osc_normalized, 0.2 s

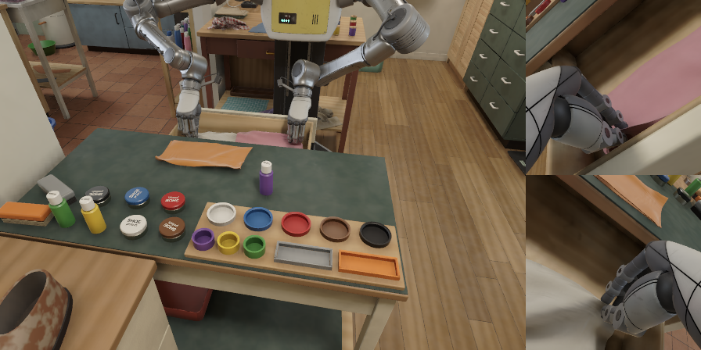R 532 -327 742, -1 0 -100, 100 -6 -1, 0, tips 18 45 133, 25 61 135, 6 61 135, -11 57 131. L 475 20 716, 0 0 -100, -100 4 0, 0, tips 17 -43 136, 26 -56 136, 6 -56 136, -11 -52 132. Base. Camera 1506 62 1376, -77 -11 -63, -15 99 0

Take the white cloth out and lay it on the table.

[0.012, -0.016, 0.085, 0.007, -0.023, -0.002, 1.00, 0.000, 0.000, 0.000, 0.000, 0.000, 0.000, 0.000, 0.000, 0.000, 0.000, 0.000, 0.000, 0.000, 0.000, 0.000, 0.000, 0.000, 0.000, 1.00, 0.000, 0.000, 0.000, 0.000, 0.000, 0.000, 0.000, 0.000, 0.000, 0.000, 0.000, 0.000, 0.000, 0.000, 0.000]
